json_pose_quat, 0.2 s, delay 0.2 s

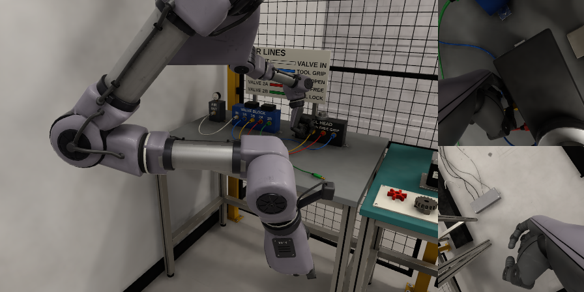R 180 -191 122, 28 79 -55, 10 -60 -80, 5, tips 15 32 109, 22 61 109, 5 43 74, -11 40 66, -27 37 60. L 358 624 45, 73 -37 -58, 60 -8 80, 0, tips 14 -40 108, 21 -54 110, 5 -45 63, -12 -43 55, -28 -40 51. Base. Camera 56 -710 559, -7 92 -39, 100 7 -2
{"right": {"position": [0.180, -0.191, 0.122], "rotation": [0.449, -0.881, 0.017, -0.149], "gripper": 0.005, "thumb": [0.015, 0.032, 0.109], "index": [0.022, 0.061, 0.109], "middle": [0.005, 0.043, 0.074], "ring": [-0.011, 0.040, 0.066], "little": [-0.027, 0.037, 0.060]}, "left": {"position": [0.358, 0.624, 0.045], "rotation": [0.412, 0.706, 0.541, 0.198], "gripper": 0.000, "thumb": [0.014, -0.040, 0.108], "index": [0.021, -0.054, 0.110], "middle": [0.005, -0.045, 0.063], "ring": [-0.012, -0.043, 0.055], "little": [-0.028, -0.040, 0.051]}, "base": [0.000, 0.000, 0.000]}

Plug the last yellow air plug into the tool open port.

{"right": {"position": [0.182, -0.188, 0.122], "rotation": [0.450, -0.880, 0.017, -0.150], "gripper": 0.004, "thumb": [0.016, 0.032, 0.109], "ring": [-0.012, 0.041, 0.065]}, "left": {"position": [0.356, 0.621, 0.045], "rotation": [0.412, 0.708, 0.537, 0.202], "thumb": [0.017, -0.049, 0.103], "index": [0.021, -0.041, 0.102], "middle": [0.005, -0.045, 0.062]}}
